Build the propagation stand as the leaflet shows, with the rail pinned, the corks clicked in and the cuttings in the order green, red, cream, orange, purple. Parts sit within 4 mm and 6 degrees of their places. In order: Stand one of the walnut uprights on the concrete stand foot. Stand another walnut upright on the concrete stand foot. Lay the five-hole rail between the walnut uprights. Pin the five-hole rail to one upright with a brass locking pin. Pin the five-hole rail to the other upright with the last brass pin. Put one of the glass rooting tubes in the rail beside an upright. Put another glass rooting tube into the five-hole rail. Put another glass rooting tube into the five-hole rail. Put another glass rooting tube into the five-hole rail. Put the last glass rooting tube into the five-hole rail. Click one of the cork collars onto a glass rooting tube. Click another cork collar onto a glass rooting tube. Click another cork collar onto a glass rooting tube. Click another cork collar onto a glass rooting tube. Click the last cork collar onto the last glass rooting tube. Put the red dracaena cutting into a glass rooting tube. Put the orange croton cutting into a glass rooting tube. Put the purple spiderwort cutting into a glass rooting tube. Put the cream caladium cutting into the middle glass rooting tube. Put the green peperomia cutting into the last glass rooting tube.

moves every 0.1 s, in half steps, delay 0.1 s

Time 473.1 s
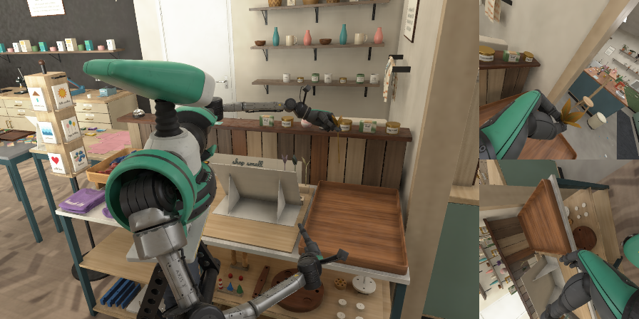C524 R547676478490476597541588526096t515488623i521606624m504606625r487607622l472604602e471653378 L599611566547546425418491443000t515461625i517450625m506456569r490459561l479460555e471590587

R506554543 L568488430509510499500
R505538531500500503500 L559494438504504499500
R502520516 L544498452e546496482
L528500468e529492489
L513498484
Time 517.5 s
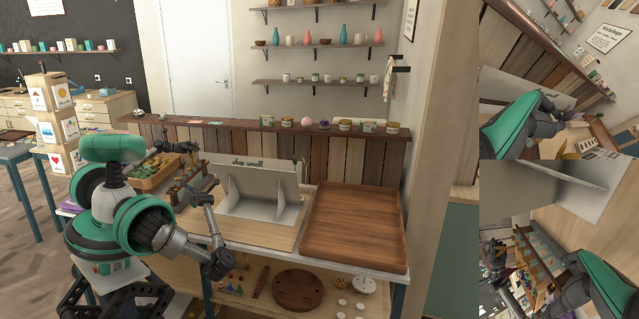C524 R427694606427484567528582550096t515488623i521606624m504606625r487607622l472604602e471703481 L431676688587518453454492411000t515458625i517447626m506456569r490459562l478461556e336682616

L500532500
hold
hold
hold
L500498500498500501500
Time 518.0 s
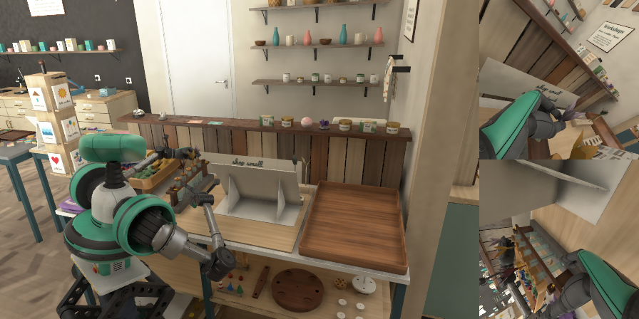C524 R427694606427484567528582550096t515488623i521606624m504606625r487607622l472604602e471703481 L431682688587518453454492412000t515458625i517447626m506456569r490459562l478461556e336683616

L502500500
L500502500498500501500
L500504500
L500506500
L500510498
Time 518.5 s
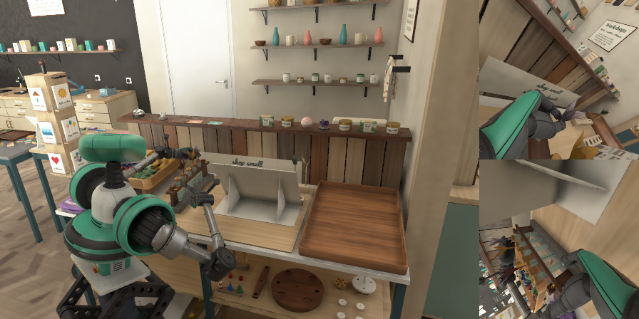C524 R427694606427484567528582550096t515488623i521606624m504606625r487607622l472604602e471703481 L431683688586518453454490412000t515458625i517447626m506456569r490459562l478461556e337683616

L499512498
L500510498
L500506500
L500504500
hold
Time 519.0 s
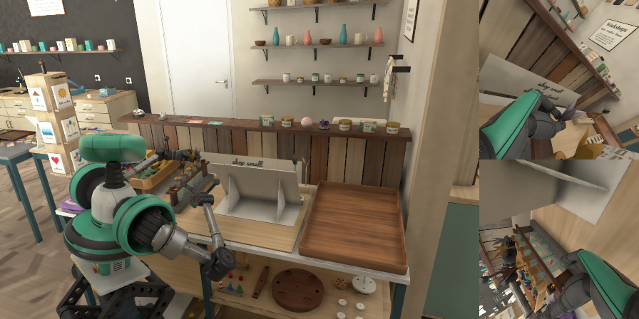C524 R427694606427484567528582550096t515488623i521606624m504606625r487607622l472604602e471703481 L431686688586518453454490412000t515457625i517447626m506456569r490459562l478461556e337684615

hold
L500500500
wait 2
Lt501499499i500501499m500500501r500500501l501500501
Lt500506500i499495500m500500503r500500502l500500502
Lt501510500i499492500m500500505l500500503
Lt500510500i499492500r500500502l500500502
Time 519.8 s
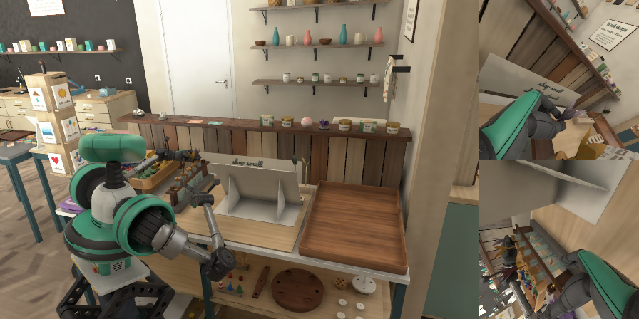C524 R427694606427484567528582550096t515488623i521606624m504606625r487607622l472604602e471703481 L431686688586518453454490412000t515460625i516445625m506457571r490459563l478461557e337684615

Lr500500502l500500502
hold
Ll501500501
Lr500501501
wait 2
Rm500499500
Ri498500500m500485500r500492501l500499501
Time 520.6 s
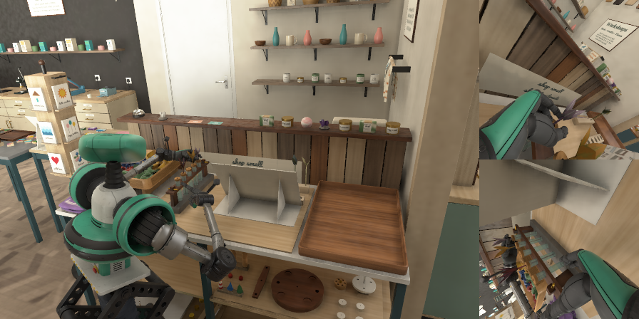C524 R427694606427484567528582550096t515488623i521606624m504606625r487607622l472604602e471703481 L431686688586518453454490412007t515469625i516438625m506456574r490460566l479461559e337684615

Ri496500500m500453485r500462496l502480507
Ri495500500m501445465r502437471l505448499
Rm502457453r502445450l507437471
Ri498500500m502481463r502472451l505457452
Rr501495472
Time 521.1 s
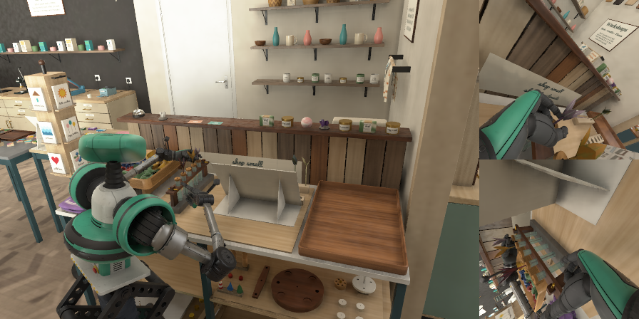C524 R427694606427484567528582550074t515488623i516605624m505549593r489545596l476553601e471703481 L431686688586518453454490412007t515469625i516438625m506456574r490460566l479461559e337684615

Rl501500484
Rr500501497l501500498
R503498497501502504500t500505501i500495501r500500498l500500497 L488498505
R508498494503504513500t500511501i500489501l500501497 L472496516
R522496487507506524500t500512501i500489501 L459490523
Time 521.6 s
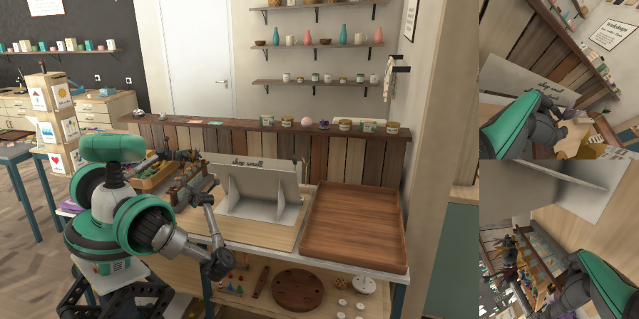C524 R428694606428482567526583550067t515490624i516602625m506543574r490540567l479538561e471703480 L429686689586518453454490412007t515469625i516438625m506456574r490460566l479461559e337683616

R541492475508510535500t500513500i500488500 L457482525
R562488457510514546500t500512500i500487500 L453464526498500501500
R582480442512514554500t500513500i500487500 L446440526492500506500
R594478432513514557500t500514500i500487500 L457420518483500510500
R600476427515516559500t500512500i500488500e458526420 L480402506476500515500
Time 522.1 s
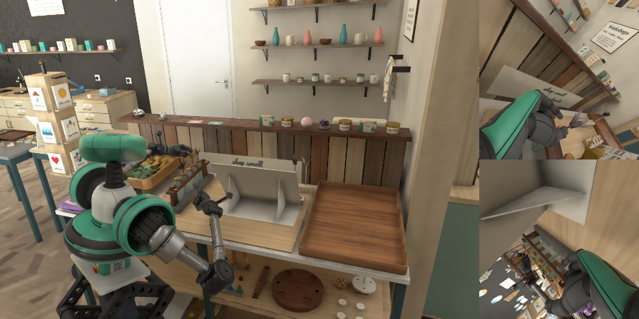C524 R445689595450452571498583555037t515510624i516582625m506543574r490540566l479539560e468706461 L416676696586518452455484412007t515469625i516438625m506456574r490460566l479461559e335674619

R601476423517516560500t500510500i500488500e439536430 L507400489471500520500
R599478421517516560500t500509500i500489500e432534440 L532408471468498521500
R595478420517516560500t500509500i500496500e429530452 L550420456468498521500
R591478419519514558500t500508500i499496500 L556430446469498519500
R587480420521514559500t500503500i499497500 L562438439469498519500
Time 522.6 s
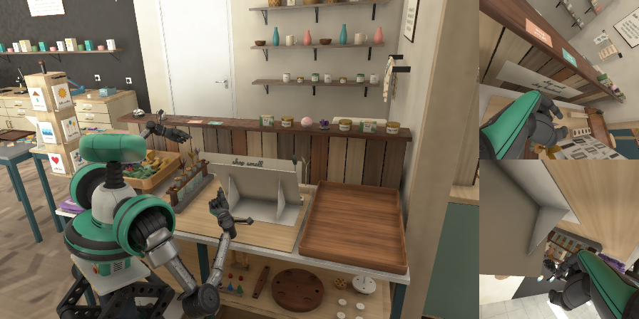C524 R473682574495427568465565567014t515526624i516567625m506543574r490540566l479539560e452713445 L423652689583519448461453421007t515469625i516438625m506456574r490460566l479461559e339660622

R582480423521514558500t500502499i500497499 L567448434469498519500
R580480423521514559500t501513496i502485496m500500498r500500498l500500498 L574454431469496517500
R580480423523514559500t500503499i500496499m500501500r501500500l500500499 L579462426469496517500
R578480422525514557500t500510497i501490497m500500498r500500498l500500498 L580472423470496515500
R576480422525514557500t499494502i499508502m500500501r500500501l500500501 L580480423470496515500
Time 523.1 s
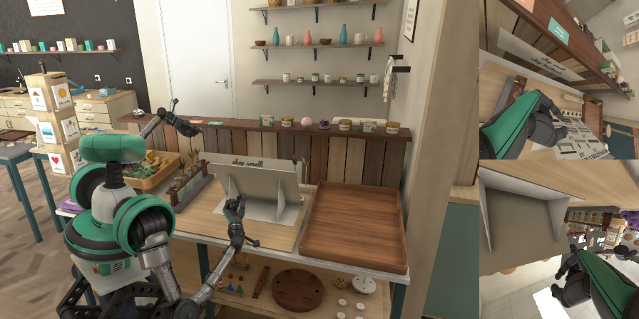C524 R497677553544427552449527582001t516535622i516557623m506544573r490540565l478539559e438717439 L442639670582517445474426438007t515469625i516438625m506456574r490460566l479461559e349653622

R573480421528512556500 L580490425470496515500
R571482420530512556500 L582500425470496513500
R569482420530514556500 L581512427471494511500
R567482419530514555500 L582522433471494511500
R562482420531512553500 L570526447473494510500
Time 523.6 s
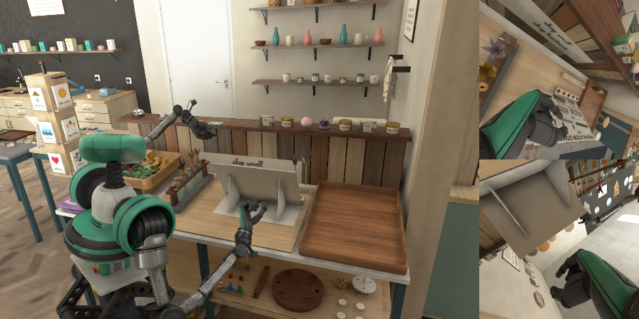C524 R519673530582451529457479588009t515530624i515564625m506543574r490540566l478539560e429718437 L465639650583512445487409461007t515469625i516438625m506456574r490460566l479461559e364651619

R558482421533512553500 L552524463478494507500
R554478420535512552500 L531518481486496505500
R552478420535512550500 L512508493
R553482418537514550500
R552482420539514551500 L498500500500500500500
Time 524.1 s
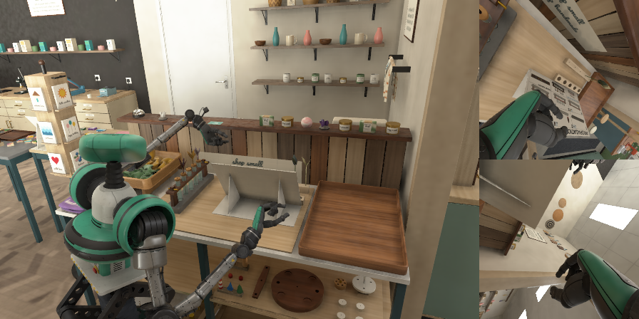C524 R534670510598486512482443580009t515530624i515564625m506543574r490540566l478539560e428717436 L475643643584508447493404474007t515469625i516438625m506456574r490460566l479461559e369652618

R550482419540512549500
R549480417540512547500
R545480414541514545500
R541482413543514543500
R538482412546512542500e539498520
